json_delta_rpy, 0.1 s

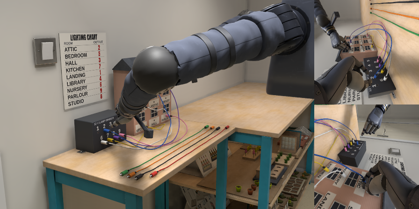R 658 -21 988, 81 -4 -59, 5 100 0, 0, tips 16 36 124, 17 57 126, 7 45 63, -11 43 56, -22 41 51. L 588 227 894, 82 -1 -57, -8 99 -14, 6, tips 15 -32 124, 16 -62 126, 7 -43 75, -10 -40 66, -21 -39 59. Base. Camera -183 1057 1199, 57 -79 -21, -81 -58 -1

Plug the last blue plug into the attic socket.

{"right": {"position": {"x": -0.9, "y": -0.2, "z": -0.4}, "thumb": {"thumb_x": 0.1, "thumb_y": -4.5, "thumb_z": 1.5}, "index": {"index_x": -0.4, "index_y": 5.1, "index_z": 2.0}}, "left": {"position": {"x": -0.6, "y": 0.7, "z": 0.3}, "rotation": {"roll": -0.1, "pitch": -0.4, "yaw": 0.2}}}
